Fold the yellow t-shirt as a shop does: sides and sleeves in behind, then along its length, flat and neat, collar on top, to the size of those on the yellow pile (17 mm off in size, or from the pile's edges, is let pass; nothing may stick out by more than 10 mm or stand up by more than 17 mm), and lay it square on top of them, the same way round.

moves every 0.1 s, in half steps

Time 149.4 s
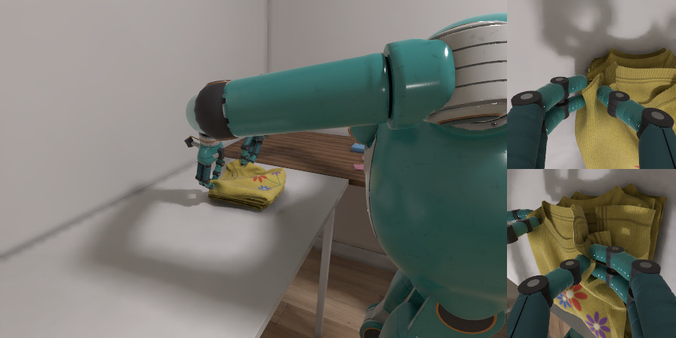C522 R494595492465581452532558575000t500491646i512505647m488506648e587532525 L470600463493595531550476584010t500514645i512487646m488487646e490530374

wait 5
Lt500501500i500499500m500499500
Lt500499500i500501500m500501500
Lt500495499i500504499m500504499
Lt500492497i500506498m500507498
Lt500492497i500506498
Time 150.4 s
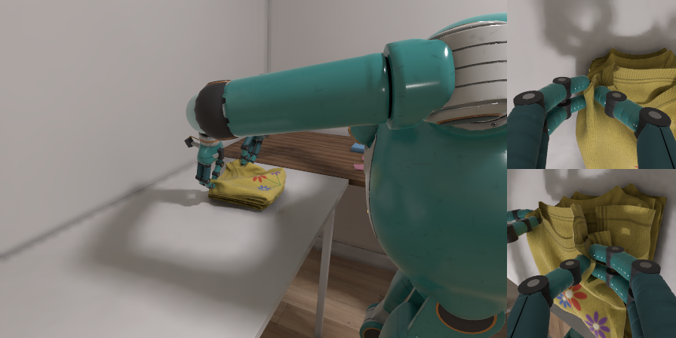C522 R494595492465581452532558575000t500491646i512505647m488506648e587532525 L470600463493595531550477584004t500511644i512490646m488489646e490530374

Lt500490496i500508497m500508497
hold
Lt500487493i500511495m500511495
L499500498t500483491i500513494m500515493
Li500513494
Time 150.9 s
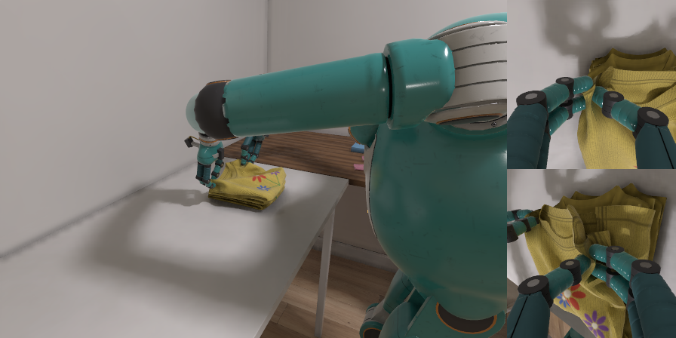C522 R494595492465581452532558575000t500491646i512505647m488506648e587532525 L470600463493595531550477584000t500507643i512493645m488492645e490530374

Lt500483491i500513494
R500500500499500503500 L502498499502500499500
R504496503500500504500 L503492501505502497500
R505492504499500507500 L504486500510502497500
R505490504500498509500 L506482499512502496500
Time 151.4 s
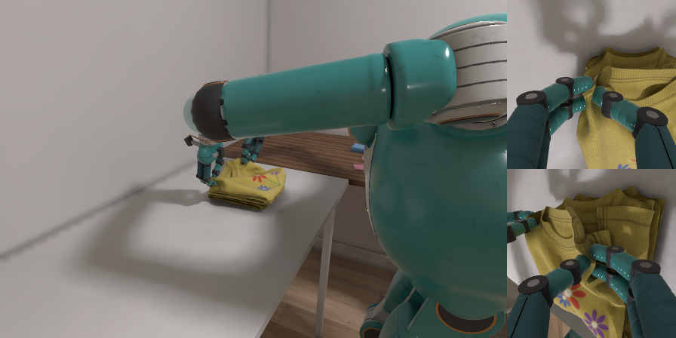C522 R494594493463580452530559575000t500491646i512505647m488506648e589532526 L470598463495594534550473582000t500507643i512493645m488492645e490530371

R507490505501498511500 L506480499513502495500
R510488506501500511500 L508480503515504494500
R511488508500500509500 L510482502516504496500
R511488508500500509500 L513482500514504497500
R512488505500498509500 L513482500514504497500
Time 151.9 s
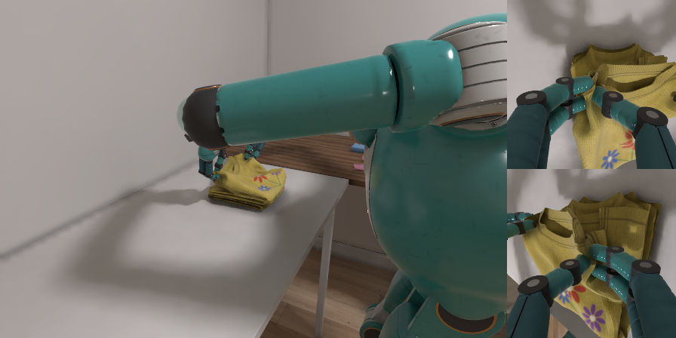C522 R497591495455576453524561576000t500491646i512505647m488506648e596532528 L473592463500588547551459576000t500507643i512493645m488492645e488530364

R510488506500498509500 L513484500514504497500
R510490506502500508500 L511486499512502498500
R510492506501500506500 L509486500511502499500
R506494503 L507490501506502499500
hold
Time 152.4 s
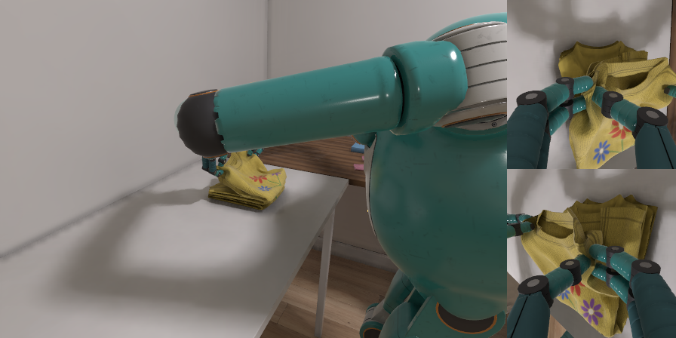C522 R499588496452574453520562576000t500491646i512505647m488506648e601531530 L476589464502583555552452571000t500507643i512493645m488492645e487531358

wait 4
Lt500488494i500509496m500511496
Lt500492496i500507497m500508497
Lt500494498i500504499m500505499
Lt500496499i500503500m500504499
Lt500498499i500502500m500503499
Lt500499500i500501500m500502499
Lt500499500m500502500
Lt500500501i500500501m500501500
Li500499500
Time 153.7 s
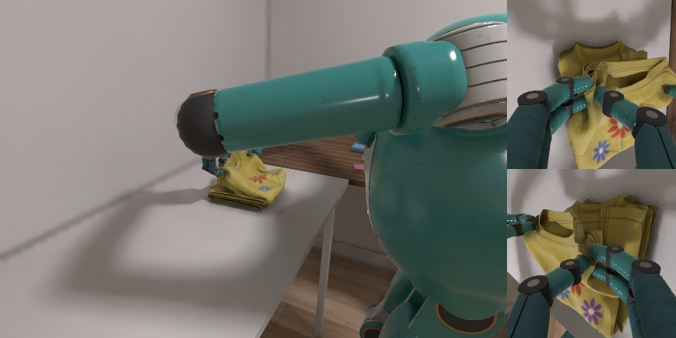C522 R499588496452574453520562576000t500491646i512505647m488506648e601531530 L476589464502583555552452571000t500509645i512493646m488491646e487531358

hold
hold
Lm500501500
Lt500501500i500500501
hold
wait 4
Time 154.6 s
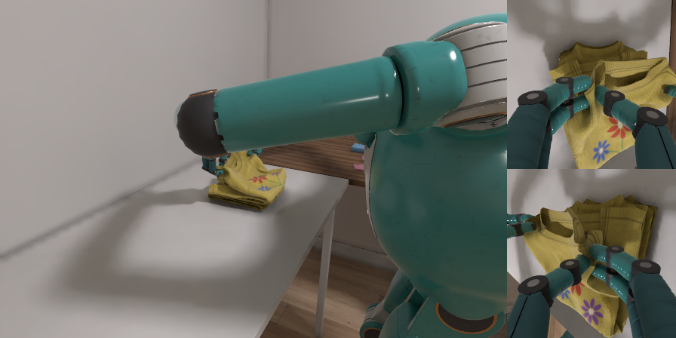C522 R499588496452574453520562576000t500491646i512505647m488506648e601531530 L476589464502583555552452571001t500510645i512492647m488492646e487531358

R498502501 L502502504504502495500
R499502503 L504504507506502490500
R500504504 L504508512507504487500
R499504507499500498500 L506508515508504485500
R501506506 L506512515509504482500
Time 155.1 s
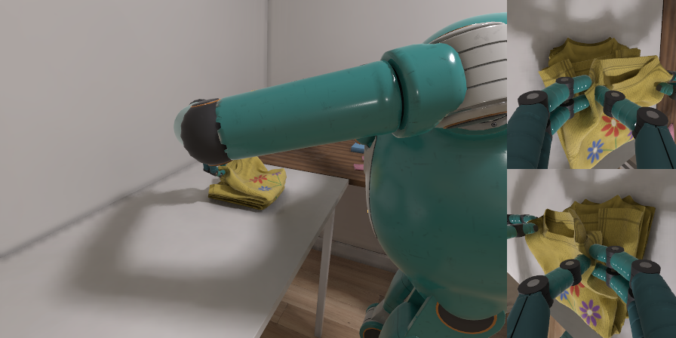C522 R499589497452574453520562576000t500491646i512505647m488506648e600531530 L477590466510581559550445567001t500510645i512492647m488492646e488535359

R500504504499500498500 L506512515509502482500
R500504504498500496500 L506514511508502485500
R498504505 L503514505508502485500
R499504507499500498500 L501518502506502486500
R501504506498500496500 L498518501503500489500
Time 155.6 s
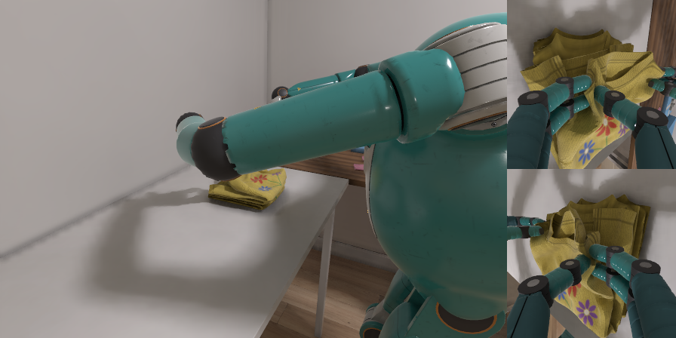C522 R499590498454574452522562575000t500491646i512505647m488506648e599532529 L478594468523574564542433562001t500510645i512492647m488492646e491542362

R499504507 L498520501500500491500
R499506507499500498500 L497522499500500491500
R499506507499500498500 L497522499501500493500
R501504506499500498500 L496522497499500494500t500498499i500502499m500501499
R500502504499500498500 L496518497t500491496i500507497m500506497
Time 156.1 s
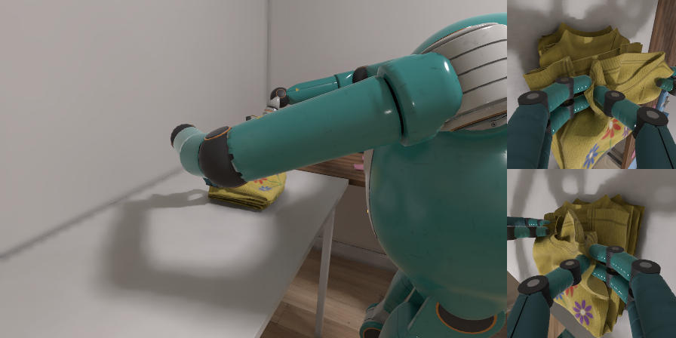C522 R499592500455575451523563575000t500491646i512505647m488506648e599533529 L478600468530571564536430561001t500510645i512492647m488492646e493546365

L496514497501500497500t500483492i500513494m500512495
R501500502 Lt500479488i500516492m500516492
hold
L500500500498500501500m500516492
Lt500480489
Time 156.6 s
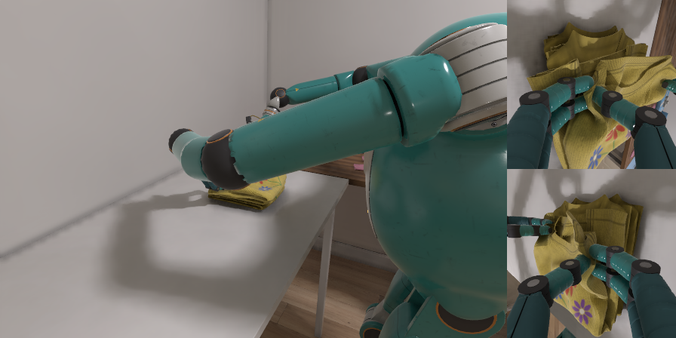C522 R499592501456575451523563574000t500491646i512505647m488506648e598533529 L477601468531571564535429561000t500507644i512494646m488493645e493547365

hold
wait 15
L501502502
R501502502 L502504504
R502502504 L503502505
R501502506 L503502505
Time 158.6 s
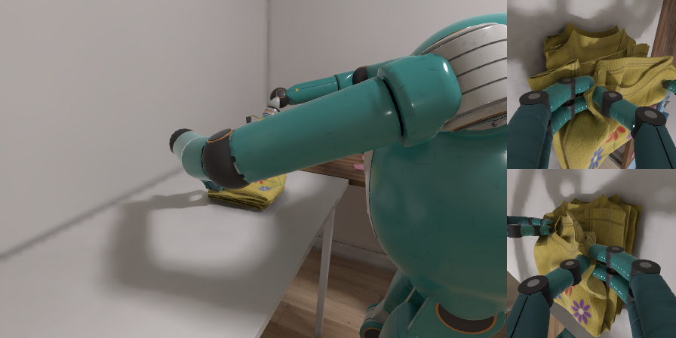C522 R499592501456575451523563574000t500491646i512505647m488506648e599533529 L478602468531571564535430562000t500507644i512494646m488493645e494547366

R502500508 L504500507
R504502507 L505502509
R502502508 L505500509
R501502506 L505500509
R502500504 L505500509
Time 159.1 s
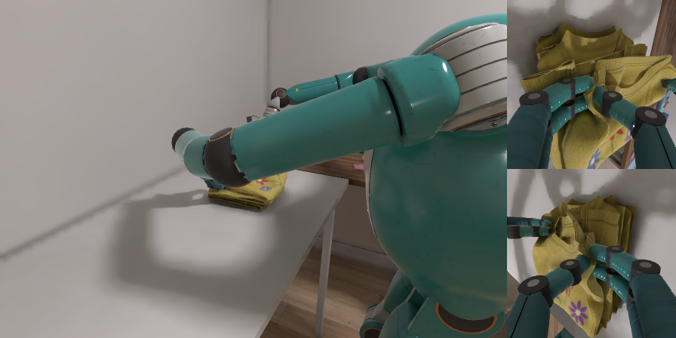C522 R500592503456575451523563574000t500491646i512505647m488506648e599533529 L478602470531571563535430562000t500507644i512494646m488493645e494547368

R503500505 L505500509
R503500505 L505500509
R502500504 L504500507
R501500502 L502500504
hold
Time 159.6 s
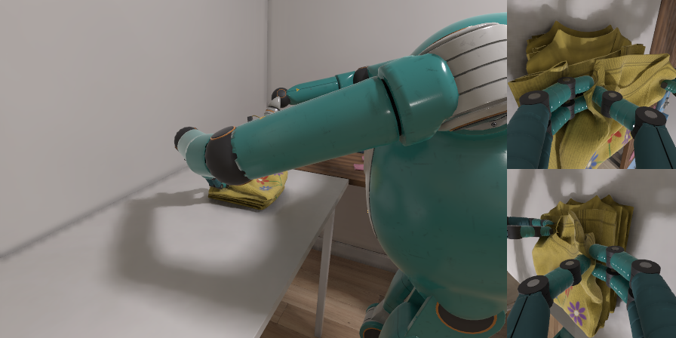C522 R501592504456575451523563574000t500491646i512505647m488506648e600533529 L479602472531571563535430562000t500507644i512494646m488493645e494547369

hold
hold
L500502500507500496500
R501500502 L499502498511500492500
L498506496515500490500
R502500504 L498504496517500489500
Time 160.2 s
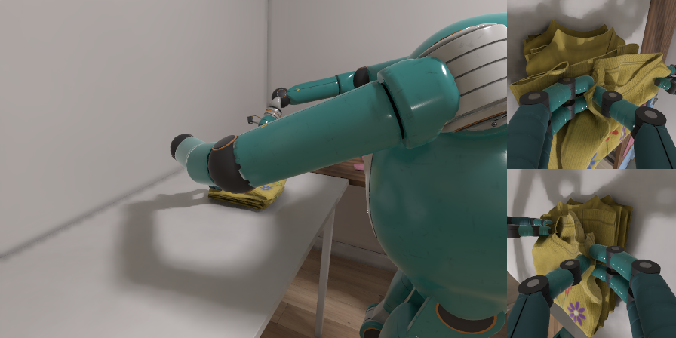C522 R501592504456575451523563574000t500491646i512505647m488506648e600533529 L479602472535563569531423555000t500507644i512494646m488494645e495550368

L498506496515500490500
L499506498514500493500
R501500502 L501506502
R502500504 L505508504
L506508508
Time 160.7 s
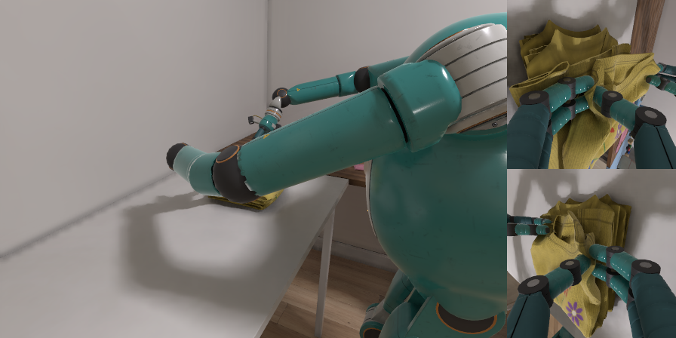C522 R501593504456575451523563574000t500491646i512505647m488506648e600533529 L479602472537556574527417549000t500507644i512494646m488494645e497554367

R500498504 L507506510499502498500
L507506510
R501500502 L508506511
R501500502 L506506512
L506506511
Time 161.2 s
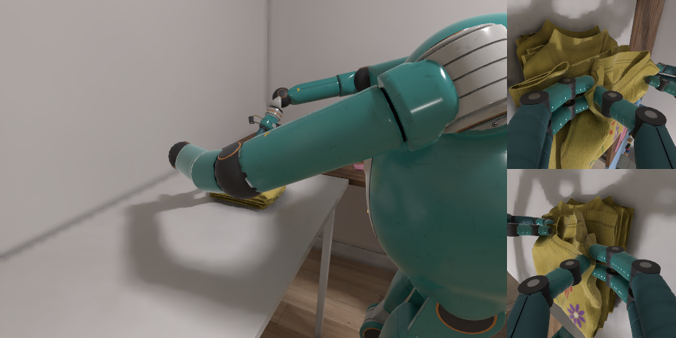C522 R502593505456575451523563574000t500491646i512505647m488506648e600533529 L480602474538556573527417549000t500507644i512494646m488494645e498554370

R501498502 L505506509
R501500502 L505506506
L505506504
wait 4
L503504501
L502502499
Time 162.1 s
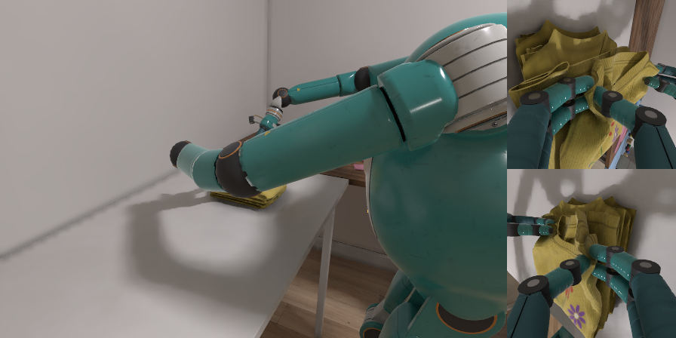C522 R502593505456575451523563574000t500491646i512505647m488506648e601533529 L481602475538556573527417549000t500507644i512494646m488494645e498554370

L502502499
L503502501
L505502504
L505502506
L505502509
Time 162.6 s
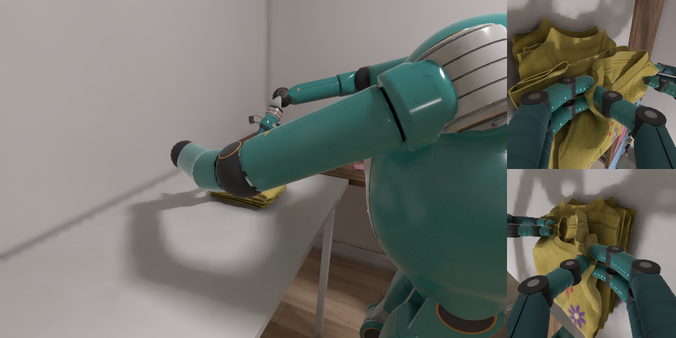C522 R502592505456575451523563574000t500491646i512505647m488506648e601533529 L481601476538556573527417549000t500507644i512494646m488494645e498554371

L505502509
L505502509
L504502507
L505502506
hold
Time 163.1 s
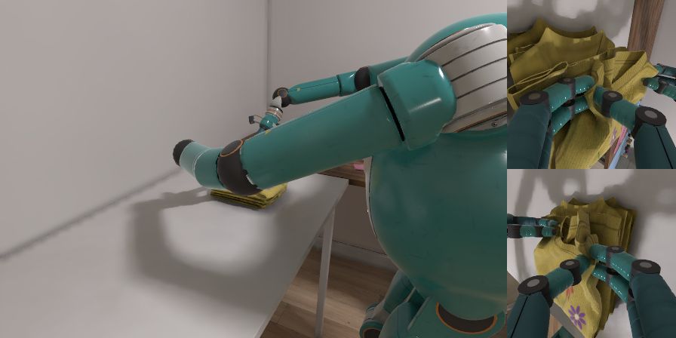C522 R502592505456575451523563574000t500491646i512505647m488506648e601533529 L482601477538556573527417549000t500507644i512494646m488494645e498553372

hold
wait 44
R501500502 L502500504
R502500504 L503498505
R503500505 L503498505
R503500505 L501498506
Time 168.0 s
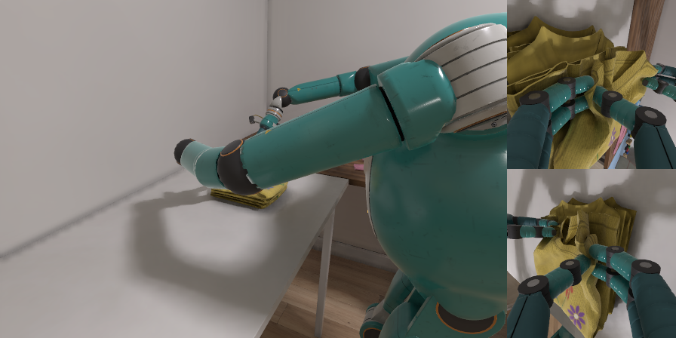C522 R502592506456575451523563574000t500491646i512505647m488506648e601533530 L483601478538556573527417549000t500507644i512494646m488494645e499553373

R505500504 L502500508
R505500504 L502500508
R505500504 L504500507
R503500505 L504500507
R502500504 L505500509
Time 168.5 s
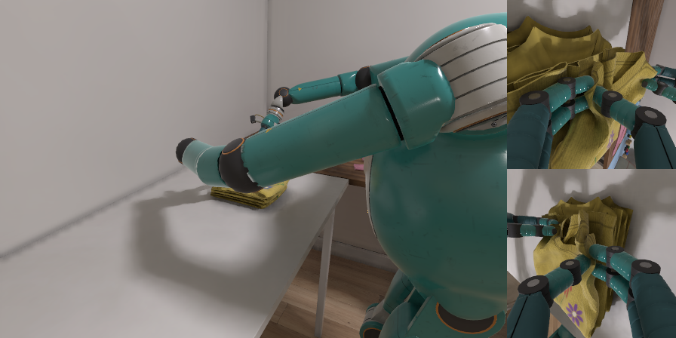C522 R503592507456575451523563574000t500491646i512505647m488506648e602533530 L484601480538556573527417549000t500507644i512494646m488494645e499553374

R502500504 L502500508
hold
hold
hold
hold
R502498499 L502492499501500502500
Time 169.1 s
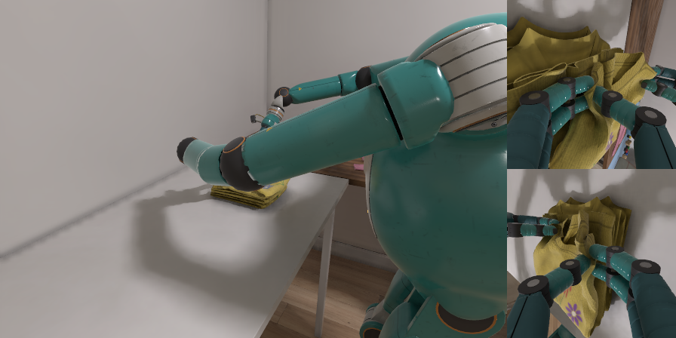C522 R503592507456575451523563574000t500491646i512505647m488506648e602533530 L484601481538556573527417549000t500507644i512494646m488494645e499553375

R504496498 L504484498500500504500
R504494498 L504478498500500504500
R504492495501500502500 L504474498501500506500
R504490495 L503474496499500507500
R507490496501500502500 L506474495499500507500
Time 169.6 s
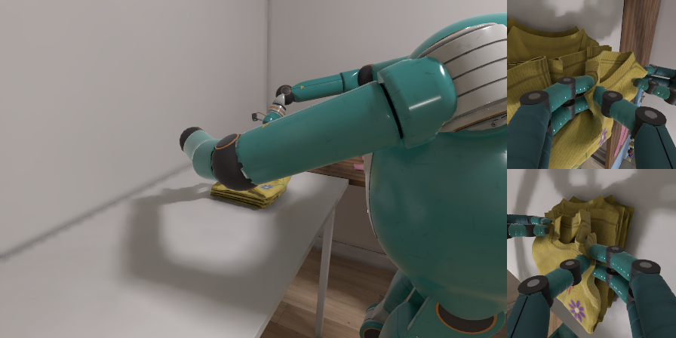C522 R504590507455575451523562575000t500491646i512505647m488506648e604532531 L485595480535558574532419549000t500507644i512494646m488494645e496551371

R509488495501500502500 L509474491499500507500
R511488492502500504500 L510474488498498510500
R511486487502500504500 L510472486498498510500
R512484489502500504500 L511474483498500510500
R514482488502500504500 L512474480499500512500
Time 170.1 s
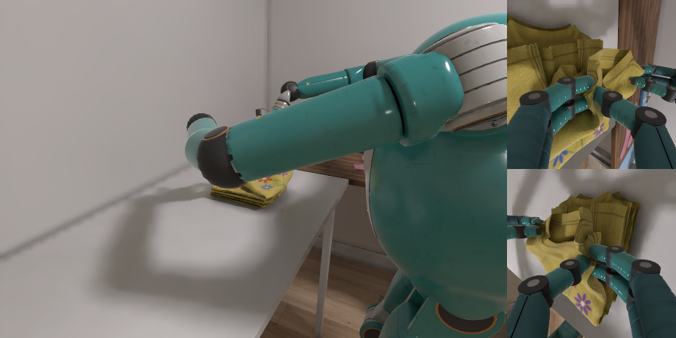C522 R507586504453574453521562576000t500491646i512505647m488506648e608529532 L487587476528562573539423550000t500507644i512494646m488494645e492546363

R515482485503500505500e522480507 L517474476499500512500
R518480482501500506500e523478506 L518472470499500512500
R519480481501500506500 L517474468498500513500
R520480483502500504500 L518474470499498512500e486462464
R519482484502500504500 L521478471498498510500e487464466
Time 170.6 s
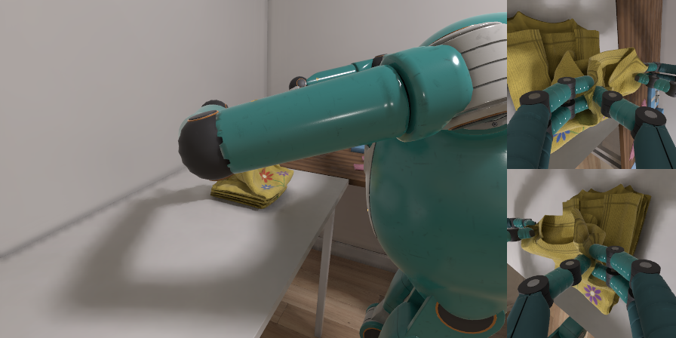C522 R512581500449573454519561577000t500491646i512505647m488506648e614524534 L492581469521565573546428551000t500507644i512494646m488494645e488538353

R519480484503500505500 L522474473498500510500e491470469
R520480483 L521472475498500510500
R523480484502498504500 L522474477498498510500
R521482484503498505500 L523476479498498510500
R521484484502500504500 L525476478498500510500
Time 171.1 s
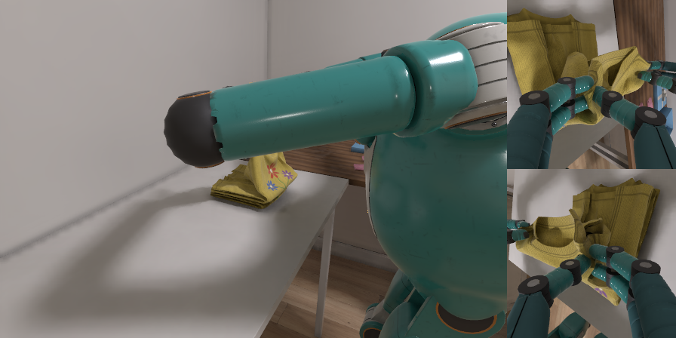C522 R518576495446572456515560579000t500491646i512505647m488506648e621519534 L498573462512568572553434553000t500507644i512494646m488494645e486530346

R520482487502500504500 L525478478500500509500
R521482484502500504500 L525480478499498507500
R520484483500500504500 L524480481499498507500
R521484484500500504500 L522480482499498507500
R521484484502500504500 L522480482498500505500
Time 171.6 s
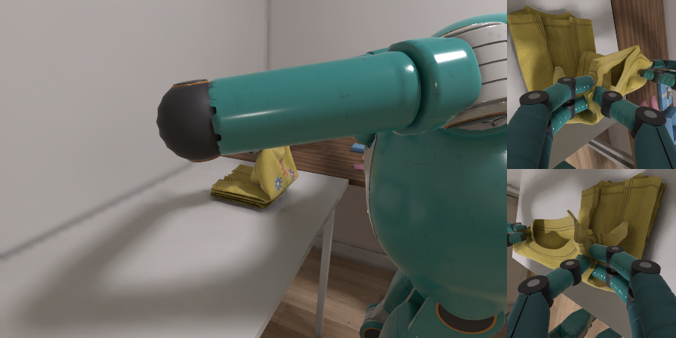C522 R523571491443571457514559580000t500491646i512505647m488506648e627515534 L504568456506569572557438554000t500507644i512494646m488494645e486526341

R519486485 L523482484498500505500
R519486488501498502500 L521484484498498505500
R517486489501498502500 L519486485500498504500
R517488489501500502500 L519486485500500504500
R514490488501500502500 L518490486
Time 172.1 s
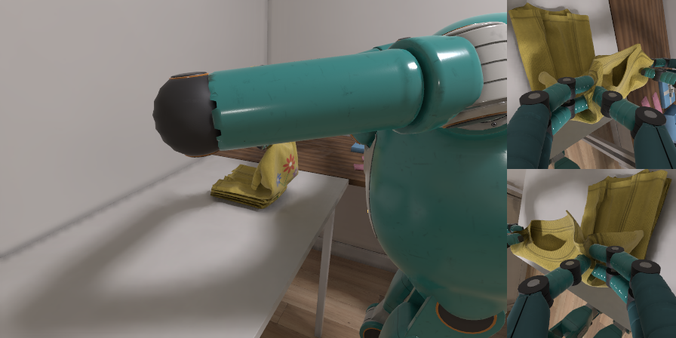C522 R528568488442570458512558580000t500491646i512505647m488506648e631511534 L509564452503569572559441555000t500507644i512494646m488494645e486524339

R511492492501500502500 L514492488499500503500
R507496496 L508496494
hold
L500500500500500500500
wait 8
R499500498
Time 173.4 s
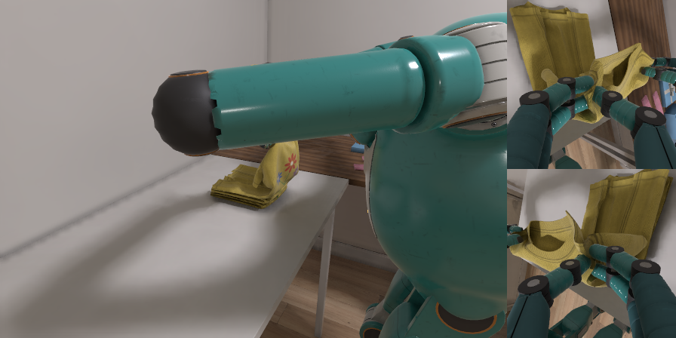C522 R529567487442570458512558581000t500491646i512505647m488506648e633510533 L511563451502570572560442555000t500507644i512494646m488494645e486524338

R495498491 L501498502
R491496482498500501500 L500498504502500499500
R489496479 L500498504
R486498478498498501500 L500498504502500499500
R486500478498498501500 L499498507502502499500
